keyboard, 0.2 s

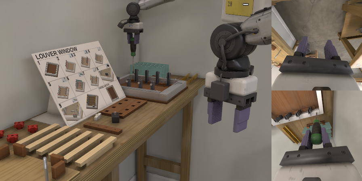R -14 221 1707, -1 100 2, -86 -2 50, 29. L 198 253 627, 0 100 -1, 66 0 -75, 52. Base. Camera 453, 0 28 96, 100 0 0

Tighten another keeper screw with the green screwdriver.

R> d1 r3 q2 x28
